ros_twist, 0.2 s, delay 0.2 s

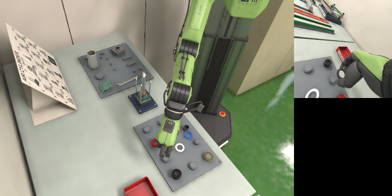R 676 -241 93, 0 0 -100, 98 -22 0, 34, tips 15 22 125, 24 71 125, 6 71 125, -10 41 62. Base. Camera 1102 -273 881, -63 -8 -77, -16 99 3

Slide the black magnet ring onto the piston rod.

twist: {linear: {x: 0.000, y: 0.000, z: 0.086}, angular: {x: 0.00, y: 0.00, z: 0.00}}
gripper: {position: 0.019}
thumb: {thumb_x: 0.000, thumb_y: 0.000, thumb_z: 0.000}
index: {index_x: 0.000, index_y: 0.000, index_z: 0.000}
middle: {middle_x: 0.000, middle_y: 0.000, middle_z: 0.000}
ring: {ring_x: 0.000, ring_y: 0.000, ring_z: 0.000}
cmd_vel: {linear: {x: 0.000, y: 0.000}, angular: {z: 0.00}}
